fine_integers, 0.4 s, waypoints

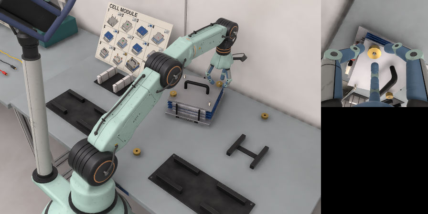R 639 -41 106, 0 0 -100, -98 -20 0, 44, tips 0 -30 147, 26 15 146, -26 16 146. Base. Camera -400 -621 991, 56 50 -66, 65 -76 -2
63945,-4125,10561,-24338,19849,-70,4443,0,-3037,14680,2612,1520,14632,-2566,1566,14613,0,0,0

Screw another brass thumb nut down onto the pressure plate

64123,-9082,13312,-29107,11391,-986,4420,0,-3023,14680,2606,1526,14608,-2557,1532,14606,14,-7,-3
